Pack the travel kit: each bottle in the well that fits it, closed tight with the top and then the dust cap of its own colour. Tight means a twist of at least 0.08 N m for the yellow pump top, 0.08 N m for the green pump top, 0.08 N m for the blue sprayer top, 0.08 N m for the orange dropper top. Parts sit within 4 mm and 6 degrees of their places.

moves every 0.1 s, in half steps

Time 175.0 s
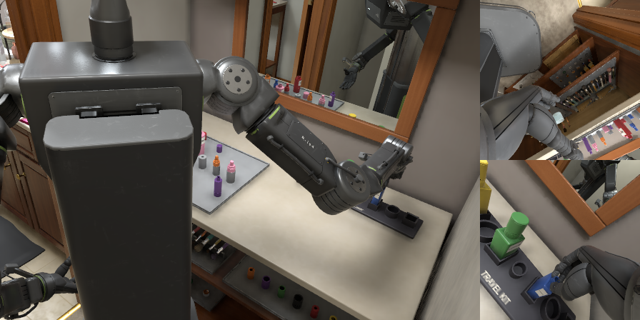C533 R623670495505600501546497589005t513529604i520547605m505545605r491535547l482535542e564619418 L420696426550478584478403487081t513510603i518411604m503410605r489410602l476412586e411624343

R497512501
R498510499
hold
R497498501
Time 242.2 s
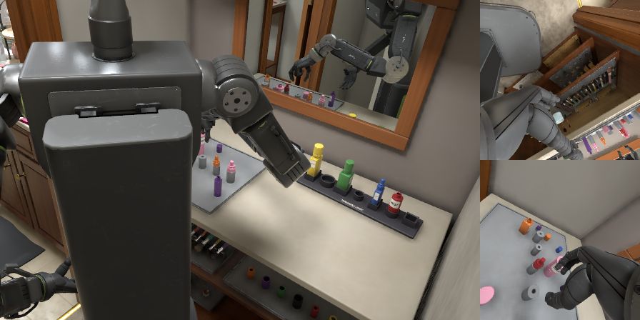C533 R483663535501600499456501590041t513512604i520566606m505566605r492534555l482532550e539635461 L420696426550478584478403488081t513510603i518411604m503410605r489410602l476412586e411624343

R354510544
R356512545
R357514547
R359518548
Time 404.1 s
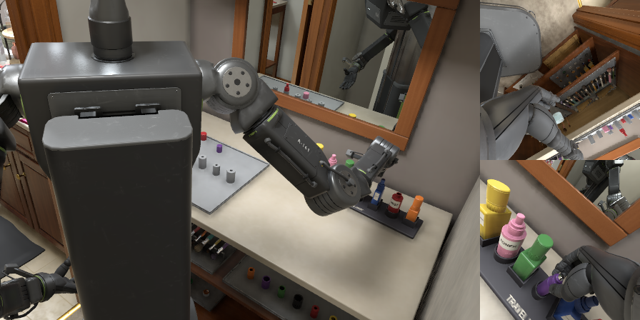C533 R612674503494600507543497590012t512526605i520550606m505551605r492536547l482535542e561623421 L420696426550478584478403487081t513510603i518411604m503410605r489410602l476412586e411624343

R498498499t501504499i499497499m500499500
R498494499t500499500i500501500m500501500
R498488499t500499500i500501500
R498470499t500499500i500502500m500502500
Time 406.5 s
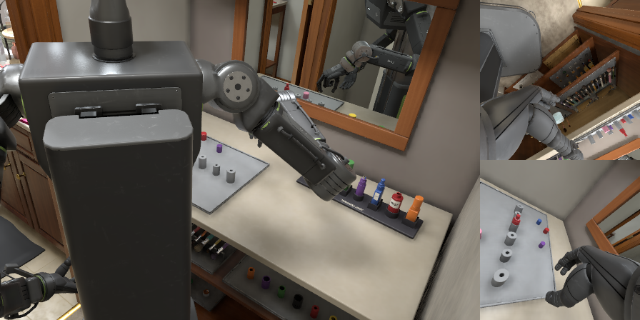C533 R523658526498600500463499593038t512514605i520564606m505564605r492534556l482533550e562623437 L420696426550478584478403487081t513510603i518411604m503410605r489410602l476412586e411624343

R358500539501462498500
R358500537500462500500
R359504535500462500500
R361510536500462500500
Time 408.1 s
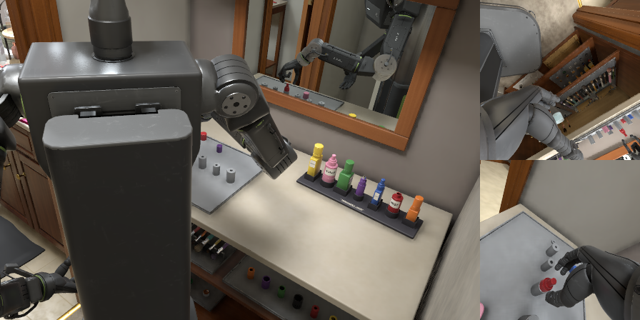C533 R471670540500600500430500572038t512514605i520564606m505564605r492534556l482533550e534635467 L420696426550478584478403487081t513510603i518411604m503410605r489410602l476412586e411624343

R497518503
R497532503
R497540501
R497542501
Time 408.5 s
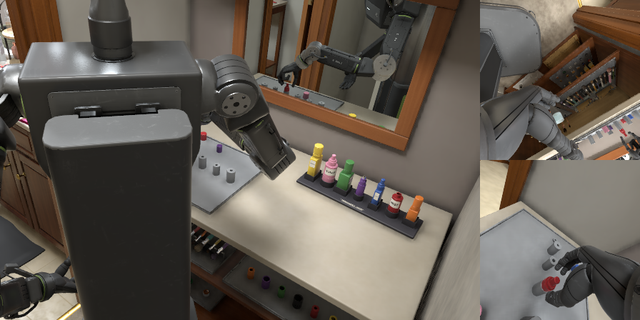C533 R470674541500600500430500572038t512514605i520564606m505564605r492534556l482533550e533635467 L420696426550478584478403487081t513510603i518411604m503410605r489410602l476412586e411624343

R498538499
R498526499
hold
hold
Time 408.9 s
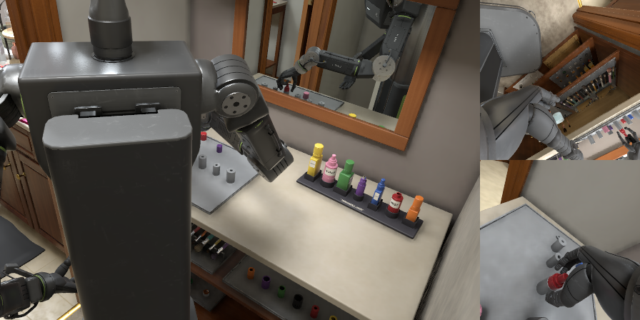C533 R470680541500600500430500572038t512514605i520564606m505564605r492534556l482533550e532636466 L420696426550478584478403487081t513510603i518411604m503410605r489410602l476412586e411624343

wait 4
R501498498
hold
hold
hold
R502496501
R504494501
hold
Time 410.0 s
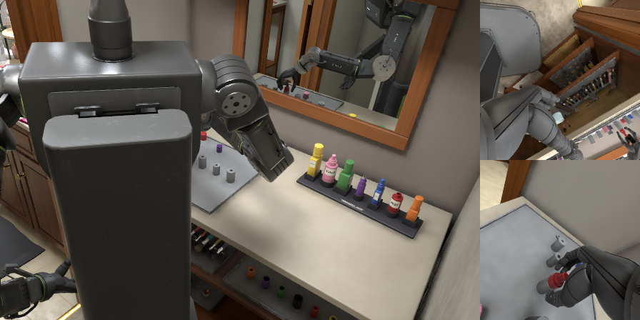C533 R470679541500600500430500572038t512514605i520564606m505564605r492534556l482533550e532636466 L420696426550478584478403487081t513510603i518411604m503410605r489410602l476412586e411624343

hold
hold
hold
Rt501507500i500493500m500495500
hold
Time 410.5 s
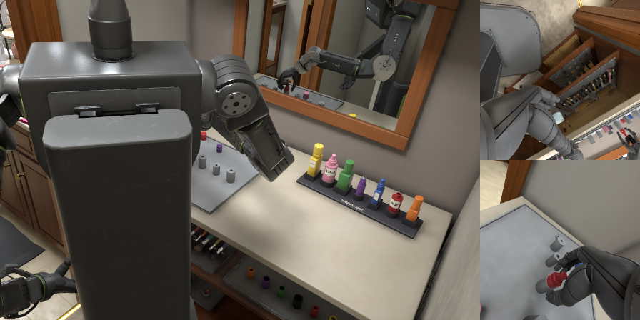C533 R471679541500600500430500572032t513517605i520561606m505562605r492534556l482533550e532636466 L420696426550478584478403487081t513510603i518411604m503410605r489410602l476412586e411624343

Ri500493500m500495500
Rt500506500i500492500m500495500
Rt500506500i500493500m500495500
Rt500505499i500492499m500495499
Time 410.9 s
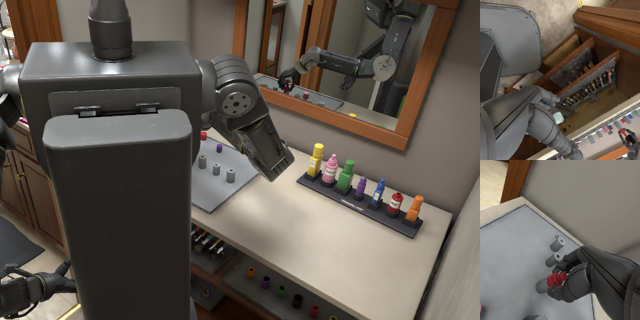C533 R471679541500600500430500572020t513522605i521554606m505555605r492534556l482533550e532636466 L420696426550478584478403487081t513510603i518411604m503410605r489410602l476412586e411624343

Rt500500499i499498499m500495500
Rm500495500
R501486498m500495500
R499460497t501505499i500496499m500500499
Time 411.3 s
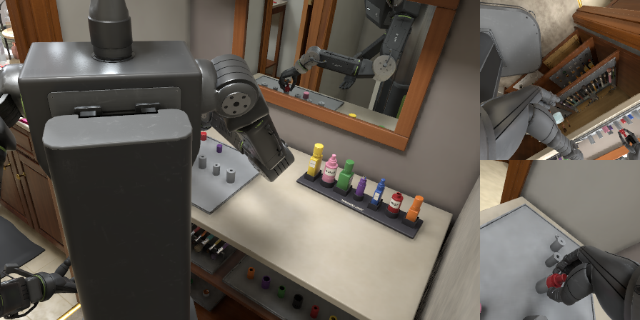C533 R471678541500600500430500572019t513520605i520553606m505551606r492534556l482533550e532636466 L420696426550478584478403487081t513510603i518411604m503410605r489410602l476412586e411624343

R503430499500502500500t501512497i499493498m500498498r500500498l500500499
R508406496500506500500t501515497i499492498m500496498l501500498
R533402487500514500500t501514497m500495498r500500497
R572412472500524500500t501514496i499491497m500494497l501500498e574464484
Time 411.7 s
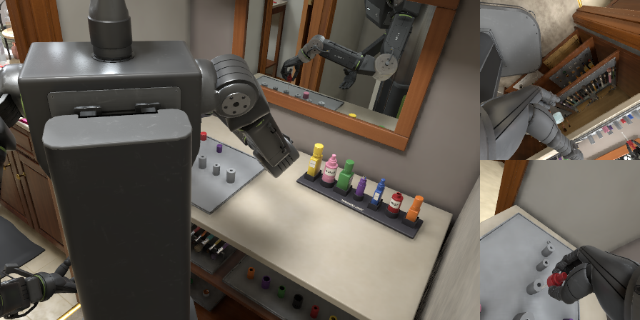C533 R473664540500600500434500575017t512523604i520553606m505552605r492534553l483533548e535634468 L420696426550478584478403487081t513510603i518411604m503410605r489410602l476412586e411624343

R606434458500530500500t501516495i498490496m500493497r500500498l500500498e601456459
R626454452498534499500i498489496r500500498l500500498
R635472451498536499500t502517495i498490497r500500498l500500498
R640484456498536499500r500500498
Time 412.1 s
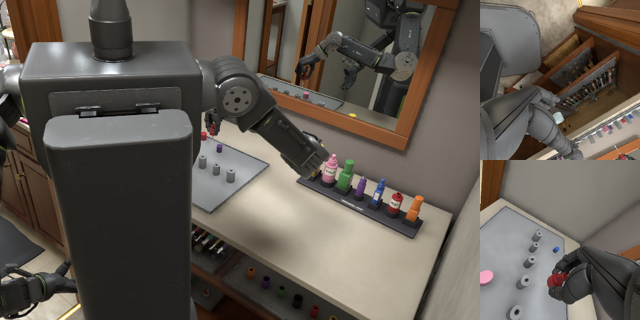C533 R493657533500600500449500586016t512523604i521552606m505551605r492534551l482533545e552627460 L420696426550478583478403487081t513510603i518411604m503410605r489410602l476412586e411624343

R641492459498538499500
R642492461498536499500r499500498l500501498
R639492458498538499500e553464399
R638490454501536498500e536476394
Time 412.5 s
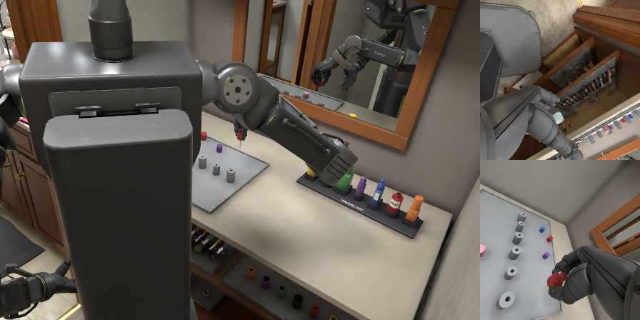C533 R516655526499600500468500595016t512523604i521552606m505551605r491534548l482534544e564619444 L420696426550478583478403487081t513510603i518411604m503410605r489410602l476412586e411624343

R638492449499538497500r500501499l500501499
R638490449499538497500
R640490450499538497500
R643490451499538497500
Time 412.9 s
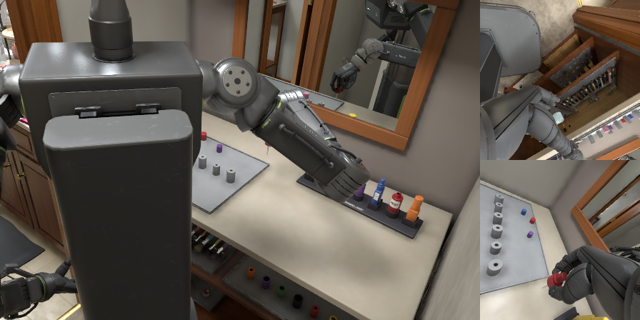C533 R538653518499600500488500599016t512523604i521552606m505551605r492535548l482535543e566617427 L420696426550478583478403487081t513510603i518411604m503410605r489410602l476412586e411624343

R645492452499538497500e484502417
R643492451499538497500t503517495r500501499e481506429
R643494451499538497500
R643494451499538497500
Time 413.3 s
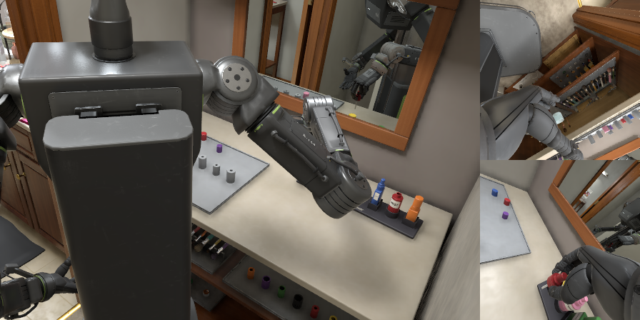C533 R559652512499600500506500600016t512523604i521552606m505551605r492535547l482535543e564618415 L420696426550478584478403487081t513510603i518411604m503410605r489410602l476412586e411624343

R645494452499538497500
R645492452499538497500
R645488452499538497500
R643484451499538497500
